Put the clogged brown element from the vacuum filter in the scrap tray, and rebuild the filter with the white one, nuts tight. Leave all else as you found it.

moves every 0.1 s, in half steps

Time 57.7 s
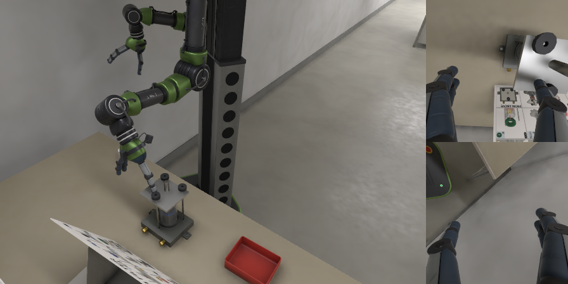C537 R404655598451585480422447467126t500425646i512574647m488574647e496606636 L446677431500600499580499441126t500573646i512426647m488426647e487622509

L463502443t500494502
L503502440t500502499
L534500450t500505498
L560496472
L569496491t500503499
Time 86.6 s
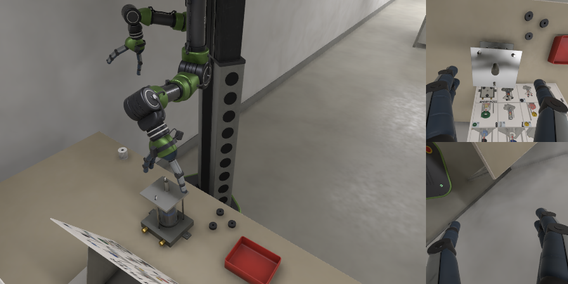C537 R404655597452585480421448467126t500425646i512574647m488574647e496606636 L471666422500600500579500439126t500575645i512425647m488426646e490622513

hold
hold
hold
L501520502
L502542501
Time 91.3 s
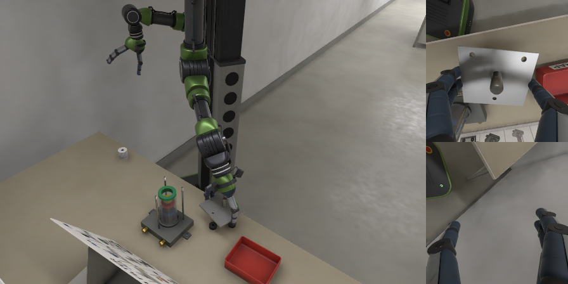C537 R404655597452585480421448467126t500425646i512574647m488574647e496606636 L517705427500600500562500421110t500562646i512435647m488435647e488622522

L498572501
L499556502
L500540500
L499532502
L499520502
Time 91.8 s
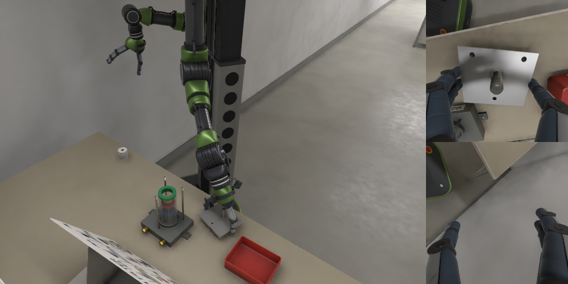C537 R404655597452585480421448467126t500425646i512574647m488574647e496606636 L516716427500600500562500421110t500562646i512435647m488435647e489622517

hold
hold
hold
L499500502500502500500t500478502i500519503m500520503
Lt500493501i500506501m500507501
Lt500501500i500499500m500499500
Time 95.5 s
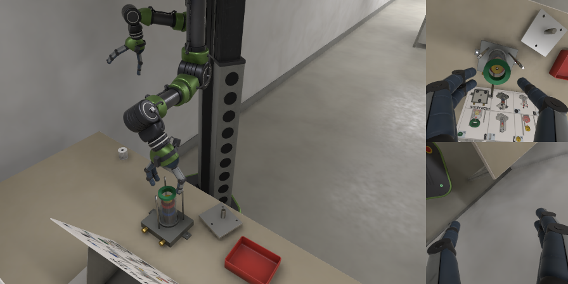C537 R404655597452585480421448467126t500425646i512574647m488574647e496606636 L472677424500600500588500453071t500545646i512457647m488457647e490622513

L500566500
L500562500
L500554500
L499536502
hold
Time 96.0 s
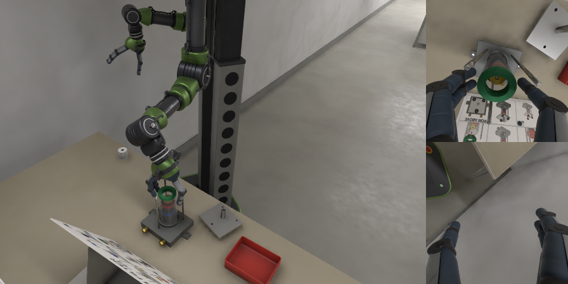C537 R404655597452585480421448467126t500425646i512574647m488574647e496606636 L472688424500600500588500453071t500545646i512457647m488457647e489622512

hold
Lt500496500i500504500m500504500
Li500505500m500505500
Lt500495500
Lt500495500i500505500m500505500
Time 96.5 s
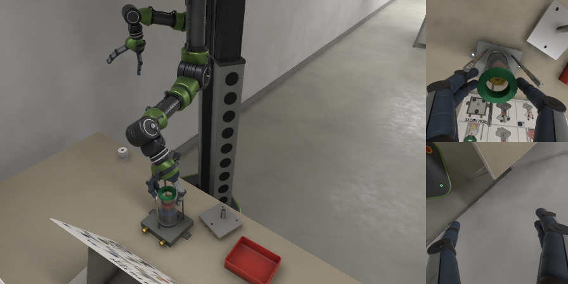C537 R404655597452585480421448467126t500425646i512574647m488574647e496606636 L472688424500600500588500453063t500541646i512461647m488461647e489622512

Lt500495500i500505500m500505500
Lt500495500i500505500m500505500
Lt500495500i500505500m500505500
Lt500495500i500505500m500505500
Lt500500499i500501500m500505500
Lt500497499i500502499m500502499
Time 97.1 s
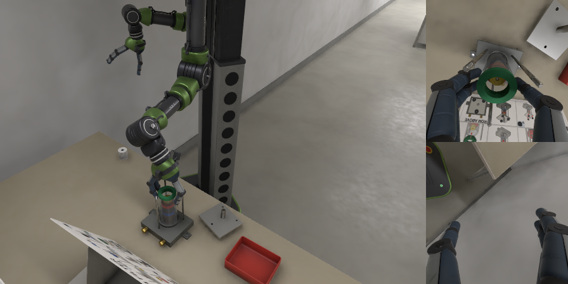C537 R404655597452585480421448467126t500425646i512574647m488574647e496606636 L472688424500600500588500453053t500536646i512466647m488467647e489622512

Lt500490498i500507499m500506499
Lt500483497i500511498m500510498
L502494501t500482496i500513498m500512498
L502472501t500483496i500514497m500514497
L502446501
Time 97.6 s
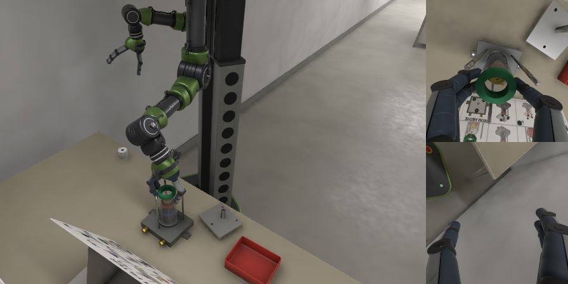C537 R404655597452585480421448467126t500425646i512574647m488574647e496606636 L472686424500600500588500453049t500533645i512466647m488467647e490622512

L500422500i500515497
L499410502500502500500
L499398502500510500500
L501388502500520500500
L501376502500530500500
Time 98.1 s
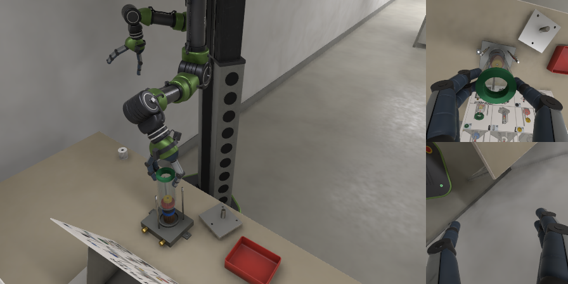C537 R404655597452585480421448467126t500425646i512574647m488574647e496606636 L472666424500600499585500447049t500533645i512466647m488467647e490622513

L502370499501536498500
L512374489502534499500
L525390472501528498500
L548426445500514500500
L568462420500502500500
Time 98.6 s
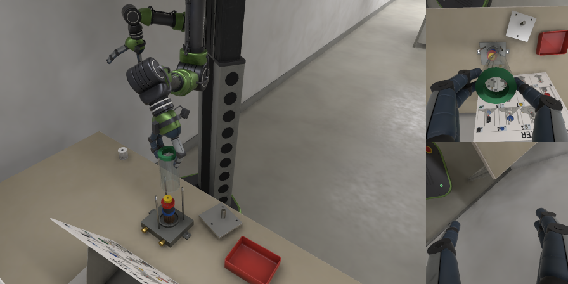C537 R404655597452585480421448467126t500425646i512574647m488574647e496606636 L477644419500600500573500432049t500533645i512466647m488467647e488622508

L584488402500492500500
L590498395500488500500
L590500395500486500500
L586508400498486499500
L570540421
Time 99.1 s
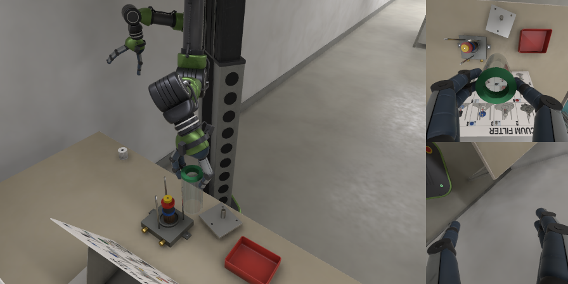C537 R404655597452585480421448467126t500425646i512574647m488574647e496606636 L495645397499600501578501438049t500533645i512466647m488467647e488620491

L547580447499492498500
L524612474
L509628490498498499500
L500636500
L497638503
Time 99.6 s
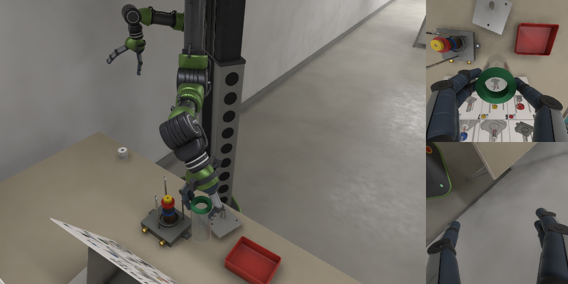C537 R404655597452585480421448467126t500425646i512574647m488574647e496606636 L500668392500600501580501440049t500533645i512466647m488467647e489619488

L496630505
L498618506
L498596506
L499574504
L499556504
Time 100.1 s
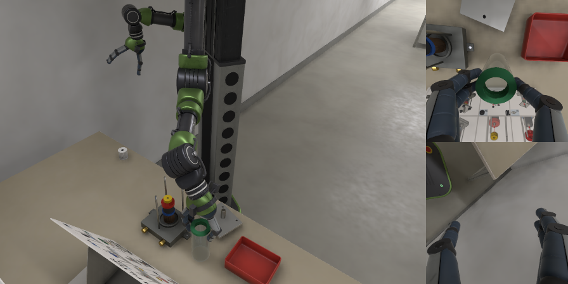C537 R404655597452585480421448467126t500425646i512574647m488574647e496606636 L500690392500600500580500440049t500533645i512466647m488467647e489619488

L499544502
L499528502
hold
hold
hold
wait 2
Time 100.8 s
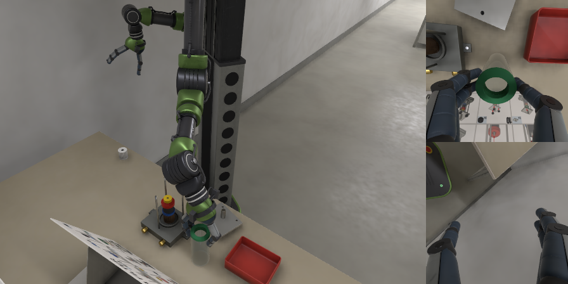C537 R404655597452585480421448467126t500425646i512574647m488574647e496606636 L500695392500600500580500440049t500533645i512466647m488467646e489619487

L499500502t500492499i500508499m500507499
Lt500499500i500501500m500501500
Lt500502500i500498500m500498500
L499496502t500502500i500497500m500497500
L499470502t500503500i500496500m500496500
L499440502t500507500i500492500m500492500
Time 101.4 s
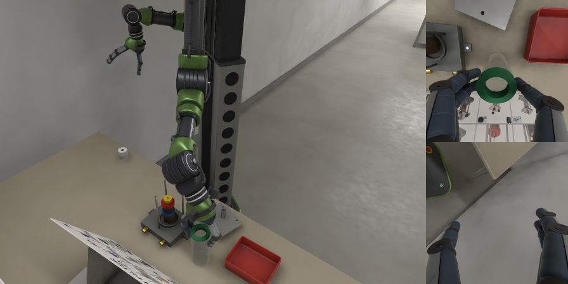C537 R404655597452585480421448467126t500425646i512574647m488574647e496606636 L500694392500600500580500440055t500537645i512464647m488465647e489619487

L499404502t500509500i500492500m500491500
L498384506t500495500i500505500m500505500
L489380517500498500500t500488500i500512500m500512500
L475394534502496501500t500488500i500512500m500512500
L453428561502492501500t500499500i500501500m500501500
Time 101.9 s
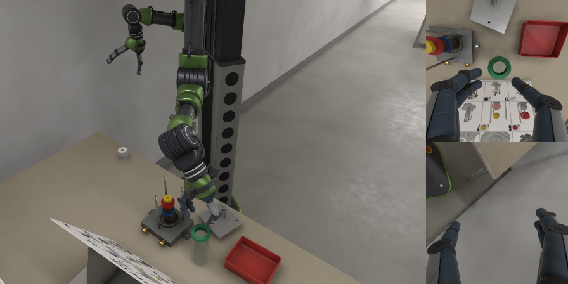C537 R404655597452585480421448467126t500425646i512574647m488574647e496606636 L498673394500600499580500440047t500532646i512468647m488469647e489620492

L434462583502488501500t500495499i500505499m500504499
L420486599500486500500t500496500i500504500m500504500
L417496603500486500500t500494499i500505499m500505499
L417500605500486500500t500490498i500508499m500508499
L420504599502486501500t500498500i500502500m500501500
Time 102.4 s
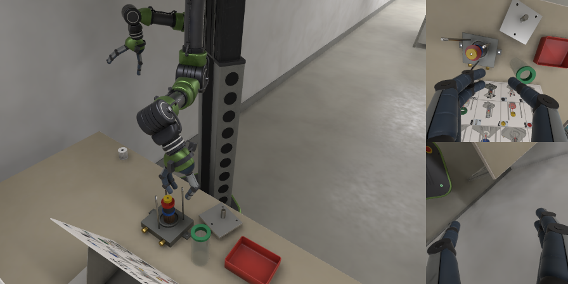C537 R404655597452585480421448467126t500425646i512574647m488574647e496606636 L482668412500600499585499448036t500526645i512473646m488473646e488622506

L434524583502488501500t500493499i500505499m500505499
L451544560502492501500t500504502i500498501m500498501
L473558536t500504501
L487558517t500505501
L496540505
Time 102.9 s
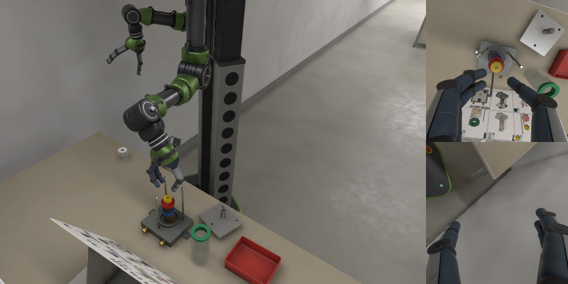C537 R404655597452585480421448467126t500425646i512574647m488574647e496606636 L472676424500600500588500453036t500527645i512474647m488474647e490622513

L499522502
hold
hold
hold
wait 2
L502514501500508500500
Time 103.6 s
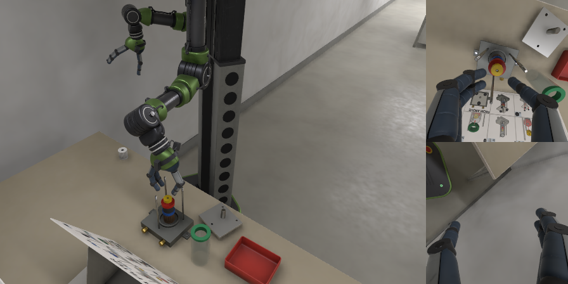C537 R404655597452585480421448467126t500425646i512574647m488574647e496606636 L472679424500600500588500453037t500528645i512474647m488474647e490622513

L500530500500518500500
L501542502500524500500
L499546502500526500500
L499544502500526500500
L499538502500524500500
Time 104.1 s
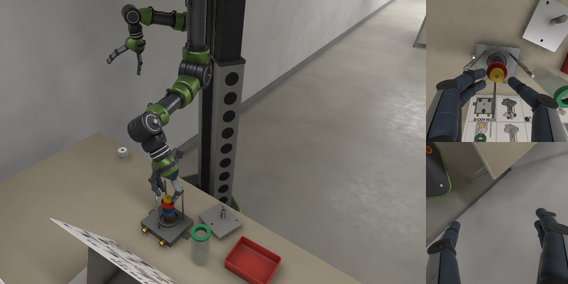C537 R404655597452585480421448467126t500425646i512574647m488574647e496606636 L472687424500600500580500440037t500528645i512474647m488474647e490622515

L501526502
hold
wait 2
L500498500
hold
hold
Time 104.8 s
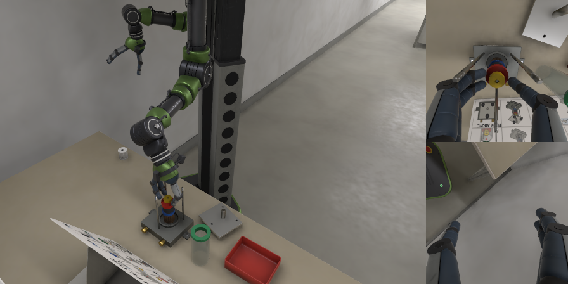C537 R404655597452585480421448467126t500425646i512574647m488574647e496606636 L472690424500600500576500435037t500528645i512474647m488474647e491622515

Lt500496500i500504500m500504500
Lt500495500i500505500m500505500
Lt500495500i500505500m500505500
Lt500495500i500505500m500505500
Lt500495500i500505500m500505500
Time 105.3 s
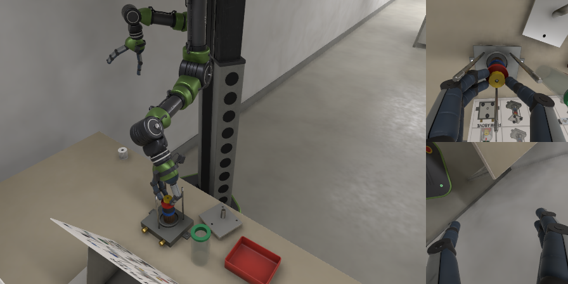C537 R404655597452585480421448467126t500425646i512574647m488574647e496606636 L472690424500600500576500435025t500522645i512479647m488479647e491622515

Lt500495500i500505500m500505500
Lt500501500i500505500m500505500
Lt500501500i500501500m500505500
Lt500498499i500502499m500501499
Lt500484494i500510496m500509496
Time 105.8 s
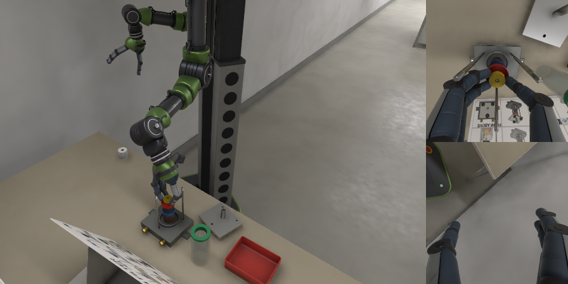C537 R404655597452585480421448467126t500425646i512574647m488574647e496606636 L472690424500600500576500435022t500522646i512482647m488484647e491622515

Lt500472487i500520492m500517492
Lt500474488m500517493
L499498502500496500500t500473487i500521491m500519492
L499498502500476500500t500471485i500524489m500522490
L499498502500452500500t500468483i500527488m500524489
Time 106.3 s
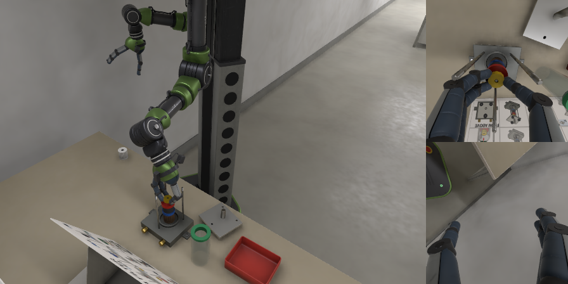C537 R404655597452585480421448467126t500425646i512574647m488574647e496606636 L472690424500600501580500440017t500518644i512483646m488485646e490622515

L499498502498432499500i500526488
L499498502498426499500m500523489
L499498502500444500500
hold
L499498502500488500500
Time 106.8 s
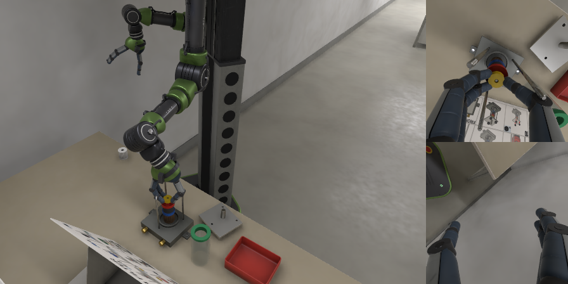C537 R404655597452585480421448467126t500425646i512574647m488574647e496606636 L473690424500600500596500473016t500518644i512483646m488486645e488622508

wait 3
Lt500483493i500514495m500512496
Lt500499500i500501500m500501500
Lt500501500i500499500m500499500
L499498502500504500500t500502500i500497500m500497500
L499500502500524500500t500503500i500496500m500496500
L499500502500550500500i500496500m500496500
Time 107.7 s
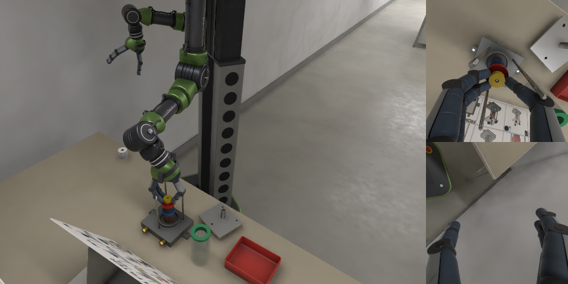C537 R404655597452585480421448467126t500425646i512574647m488574647e496606636 L472690424500600500596500471023t500522645i512480647m488483646e488622509

L499500502500568500500t500502500
L501498502500572500500
L501498502498552499500i500498500m500496500
L501498502t500501500
L500498500498510499500
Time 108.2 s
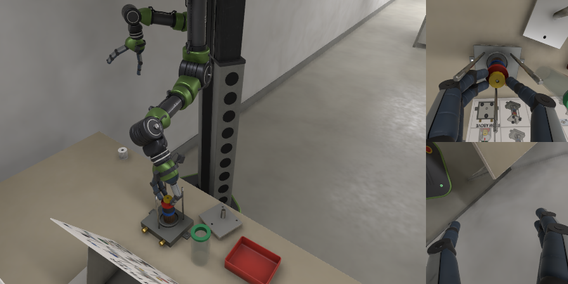C537 R404655597452585480421448467126t500425646i512574647m488574647e496606636 L472690425500600500576500435029t500524645i512477647m488478646e491622515

Lt500497500i500504500m500504500
Lt500496500i500505500m500504500
Li500505500
Lt500496500i500505500m500504500
Lt500501500i500505500m500504500
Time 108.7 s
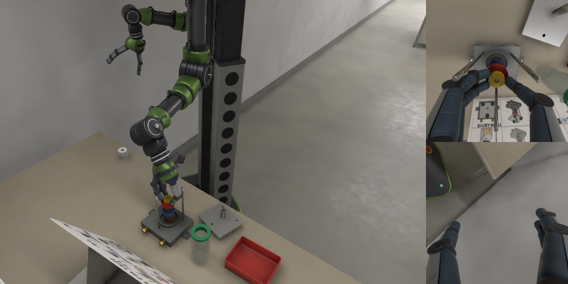C537 R404655597452585480421448467126t500425646i512574647m488574647e496606636 L472690424500600500576500435023t500521645i512481647m488481646e491622515

Li500501500
Lm500504500
Lt500493498i500506498m500503499
Lt500480492i500516494m500513495
Lt500475489i500521492m500517492
L501500502500496500500i500520492
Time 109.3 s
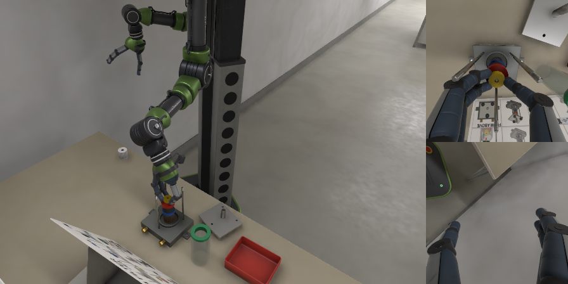C537 R404655597452585480421448467126t500425646i512574647m488574647e496606636 L472690424500600500576500435017t500519644i512483647m488486645e491622515

L501498502499476502500t500476489i500521491m500517492
L501498502500450500500t500474487i500524489m500519491
L501498502500432500500t500471485i500526488m500521490
L499498502500428500500t500474488i500523490m500519492
L499498502500448500500t500471485i500526488m500521490
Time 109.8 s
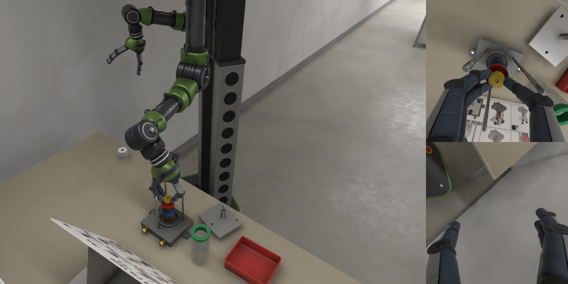C537 R404655597452585480421448467126t500425646i512574647m488574647e496606636 L472690424500600500594500466017t500519644i512483646m488487645e489622510

L499498502500470500500t500470484i500527487m500522489
Lm500522490
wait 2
Lt500477489i500521491m500517493
L499498502500502500500t500492497i500507498m500506498
Lt500501500i500499500m500499500
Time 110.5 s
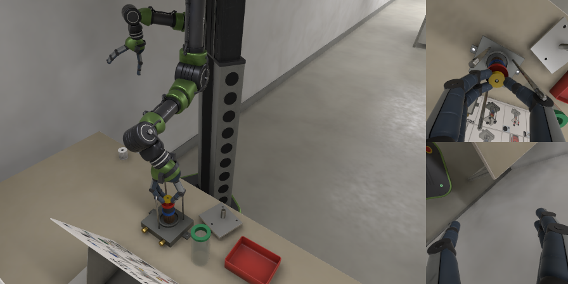C537 R404655597452585480421448467126t500425646i512574647m488574647e496606636 L472690424500600500597500475017t500519644i512483646m488487645e488622508

Lt500502500i500498500m500498500
Lt500503500i500497500m500497500
Lt500503500i500496500m500496500
Lt500507501i500492500m500489501
Lm500488501
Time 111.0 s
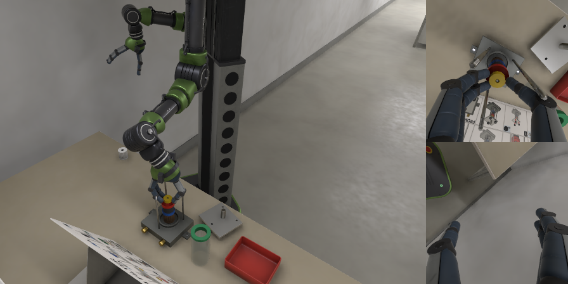C537 R404655597452585480421448467126t500425646i512574647m488574647e496606636 L472690424500600500597500474027t500524644i512478647m488481646e488622508

Lt500503501m500492501
Li500498500
Lt500508500i500491500m500491500
Lt500517500i500483500m500483500
Lt500524500i500476500m500476500
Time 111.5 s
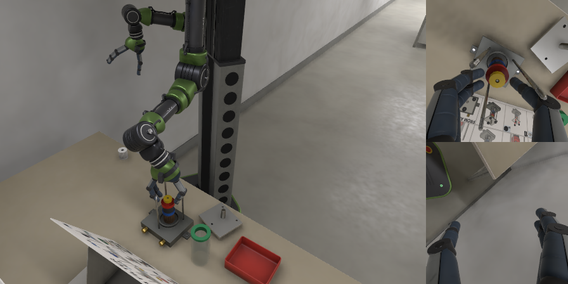C537 R404655597452585480421448467126t500425646i512574647m488574647e496606636 L472690424500600500597500474050t500534645i512467647m488467647e488622508

Lt500527500i500473500m500473500
Lt500525500i500474500m500474500
Lt500524500i500475500m500475500
Li500483499m500482499
Lt500510499
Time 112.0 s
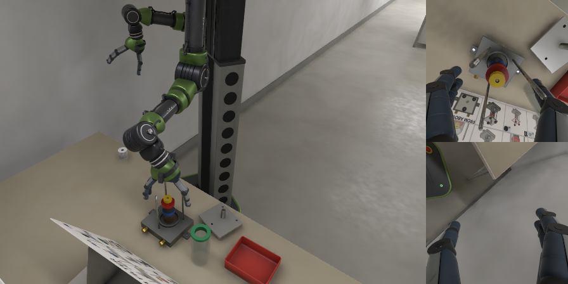C537 R404655597452585480421448467126t500425646i512574647m488574647e496606636 L472690424500600500597500474125t500571646i512429647m488429647e488622508

hold
L486498504
L460498507500504500500t500501500i500499500
L437498508500508500500
L422500508500512500500
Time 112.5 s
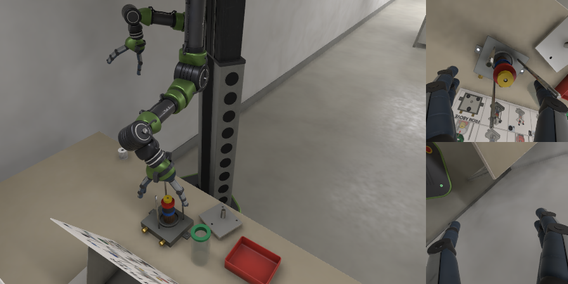C537 R404655597452585480421448467126t500425646i512574647m488574647e496606636 L467690425500600500596500472126t500575645i512426646m488426647e487622507

L433500514500510500500
L458500521
L481498534
L491498550
L483498558t500498501
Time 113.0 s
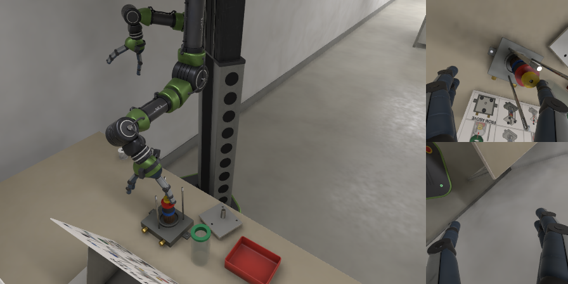C537 R404655597452585480421448467126t500425646i512574647m488574647e496606636 L458690429500600500595500468126t500580643i512426647m488426647e487622508

L464498552t500494503
L446498528t500491504
L437498496t500488505
L444500463t500486506
L466500438t500490504
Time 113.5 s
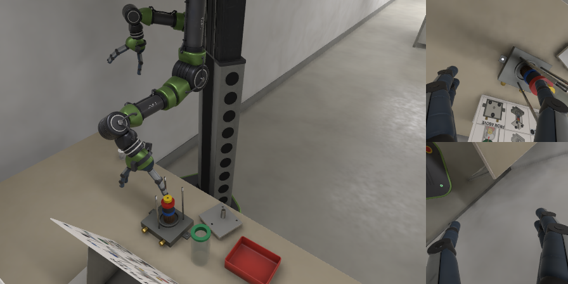C537 R404655598452585480422447467126t500425646i512574647m488574647e496606636 L450689434501600499595499470126t500574646i512426647m488426647e485622507

L502504438t500497501
L535500452t500503499
L556498481t500505498
L562496510
L547496537
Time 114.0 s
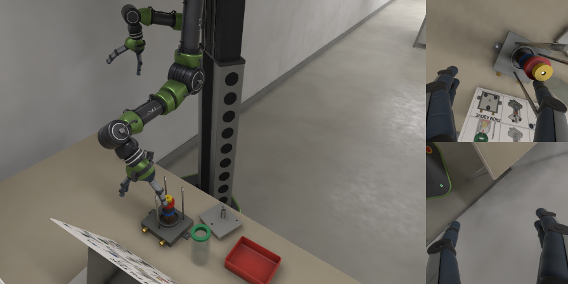C537 R404655597452585480421448467126t500425646i512574647m488574647e496606636 L455690425500600500595500468126t500574646i512426647m488426647e484622504

L523498555
L496500563
L466500557500498500500t500495503
L445500530t500491505
L436500498t500487506
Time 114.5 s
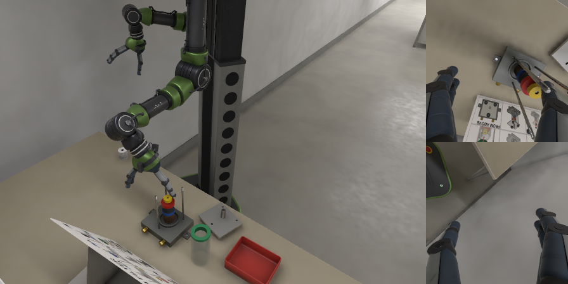C537 R404654597451585480422447467126t500425646i512574647m488574647e496606636 L455690435501600500595499468126t500585641i512426647m488426647e488622510

L444500464t500484507
L464500437t500486506
L496502430
L532504449t500502499
L552500478t500506498
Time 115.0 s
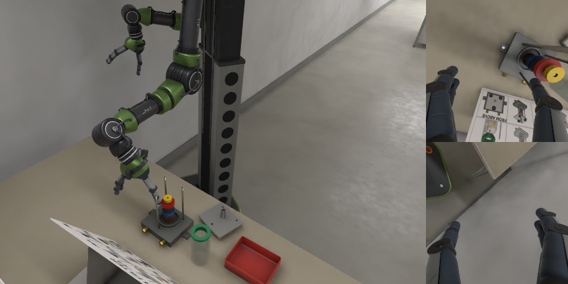C537 R403655597452585480421448467126t500425646i512574647m488574647e496606636 L450690426500600500595500468126t500569648i512426647m488426647e482621502

L559496511
L547496539
L523496557t500501499
L495500565
L464500556
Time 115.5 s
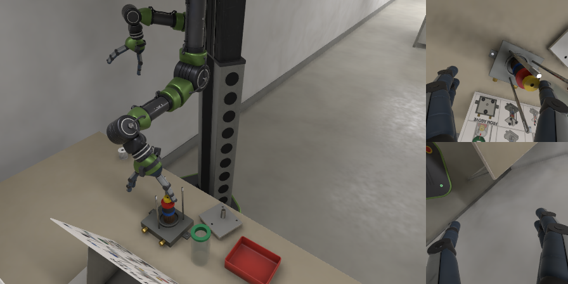C537 R404654597452585480422448467126t500425646i512574647m488574647e496606636 L458690431500600500594500467126t500583642i512426647m488426647e488622510

L445500530t500490504
L435500495t500487506
L444500463t500486506
L466500438t500489505
L500504435t500495502
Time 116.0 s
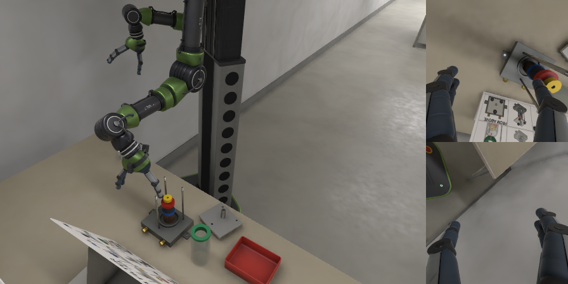C537 R404655598452585480421448467126t500425646i512574647m488574647e496606636 L448690431500600500595499469126t500571647i512426647m488426647e483622505

L533502451t500502499
L552498480t500505498
L559496511t500505498
L547496539
L523496557
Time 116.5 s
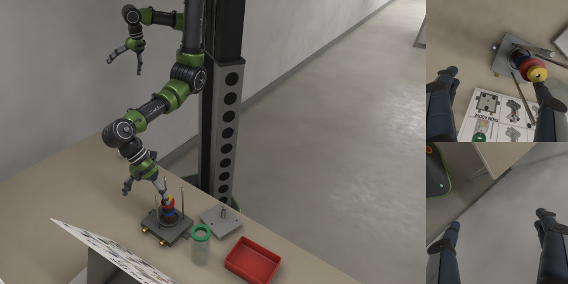C537 R404654597452585480421448467126t500425646i512574647m488574647e496606636 L457690426499600499594500467126t500575645i512426647m488426647e485622506

L497500566
L464500556
L443500529t500491505
L435500495t500488506
L444498463t500486507
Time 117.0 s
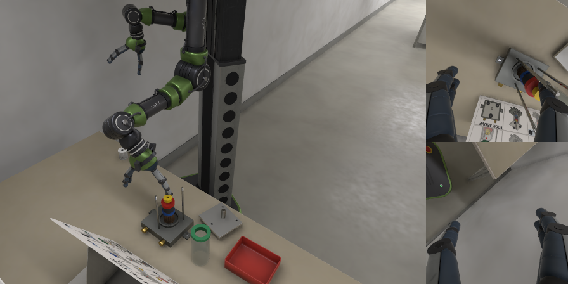C537 R404654598451585480422447467126t500425646i512574647m488574647e496606636 L453690436501600500595499469126t500579644i512426647m488426647e487622509

L466500438t500489504
L499504433t500495502
L532502449t500502499
L552498480t500505498
L559496511t500505498
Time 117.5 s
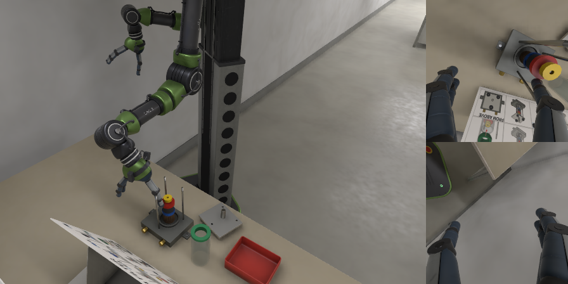C537 R403655596452585480421448467126t500425646i512574647m488574647e496606635 L452690425500600500595500468126t500572647i512426647m488426647e483621502

L547496539
L523498557t500502499
L497500566
L466500557
L445500530t500490505
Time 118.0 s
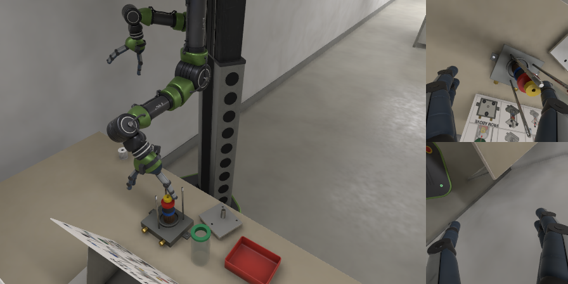C537 R404654597452585480422448467126t500425646i512574647m488574647e496606636 L457690434500600500594500467126t500585641i512426647m488426647e488622511

L434500497t500487506
L442500464t500486507
L464500437t500489505
L499502433t500495502
L534502450t500502499
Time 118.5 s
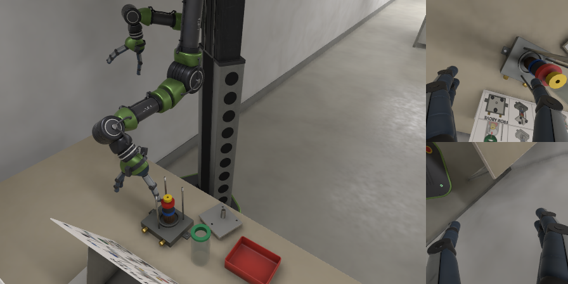C537 R403655597452585480421448467126t500425646i512574647m488574647e496606636 L448690428500600500595500468126t500570648i512426647m488426647e482621503

L552498480t500505498
L559496511t500505498
L547496539
L523498557
L497500566
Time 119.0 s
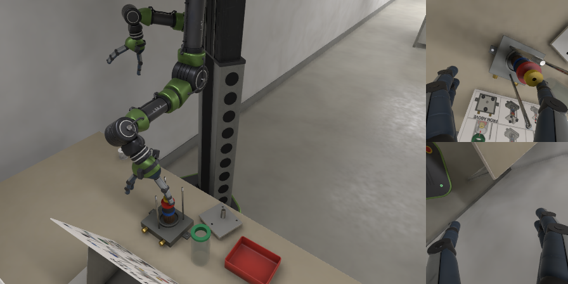C537 R404654597452585480422448467126t500425646i512574647m488574647e496606636 L458690428500600500594500466126t500581643i512426647m488426647e487622508

L464500556
L443500529t500490505
L434500497t500487506
L442500464t500485506
L464500437t500489504
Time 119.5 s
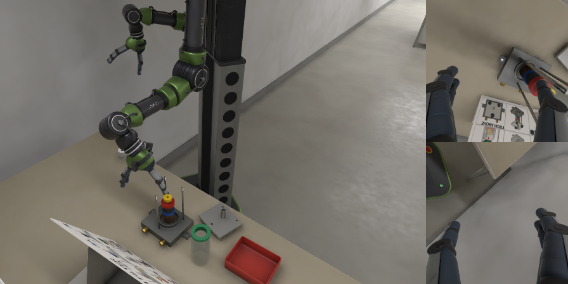C537 R404655598452585480422447467126t500425646i512574647m488574647e496606636 L450689435501600499595499470126t500575645i512426647m488426647e485622507

L487502438t500494502
L503502461t500502499
Lt500505498
hold
Lt500503499
